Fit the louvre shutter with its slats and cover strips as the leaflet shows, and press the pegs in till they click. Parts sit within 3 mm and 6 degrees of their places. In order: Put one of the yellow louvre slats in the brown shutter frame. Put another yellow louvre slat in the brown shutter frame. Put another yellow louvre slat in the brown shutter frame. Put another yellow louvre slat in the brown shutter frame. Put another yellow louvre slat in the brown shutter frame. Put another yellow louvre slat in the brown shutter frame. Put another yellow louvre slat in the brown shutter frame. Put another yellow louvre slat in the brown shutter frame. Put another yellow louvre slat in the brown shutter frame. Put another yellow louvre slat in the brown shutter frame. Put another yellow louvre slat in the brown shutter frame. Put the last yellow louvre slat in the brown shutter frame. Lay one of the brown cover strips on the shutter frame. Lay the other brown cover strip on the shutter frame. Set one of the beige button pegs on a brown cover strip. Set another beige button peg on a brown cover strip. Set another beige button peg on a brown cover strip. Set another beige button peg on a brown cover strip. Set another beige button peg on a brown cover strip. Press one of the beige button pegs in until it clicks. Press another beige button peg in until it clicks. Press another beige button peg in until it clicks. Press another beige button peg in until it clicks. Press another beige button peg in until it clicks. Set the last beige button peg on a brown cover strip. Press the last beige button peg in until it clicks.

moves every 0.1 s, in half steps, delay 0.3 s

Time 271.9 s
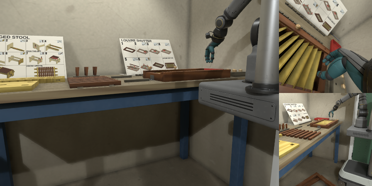C509 R602497512499600501495499600030t512518604i518561606m504561605e621416417

R607504498500518497500
R594516498502516499500
R571530499500512500500
R543540500
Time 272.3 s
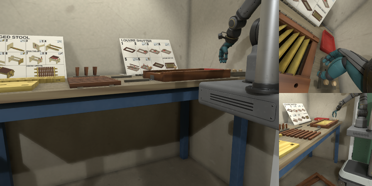C509 R622498512500600501506499600030t512518604i518561606m504561605e626417416

R521544500
R509538498
R504532499
R503524500
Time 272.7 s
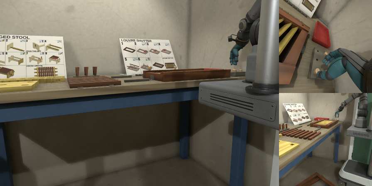C509 R635502512500600501514499599030t512518604i518561606m504561605e630419416

R500520503
R498514501
R498510501
hold
